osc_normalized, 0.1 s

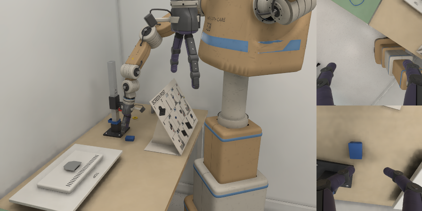R 427 -323 846, 17 -8 -98, 40 91 0, 56, tips 0 -36 146, 0 36 146. L 351 349 1290, 0 0 -100, 0 -100 0, 126, tips 0 75 146, 0 -74 147. Base. Camera 558 925 1447, -23 -91 -36, -97 25 -3

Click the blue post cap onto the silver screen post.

[-0.040, -0.039, -0.056, 0.000, 0.000, 0.000, 0.11, 0.000, 0.000, 0.000, 0.000, 0.000, 0.000, 0.000, 0.000, 0.000, 0.000, 0.000, 0.000, -1.00, 0.000, 0.000, 0.000, 0.000, 0.000, 0.000, 0.000, 0.000, 0.000]
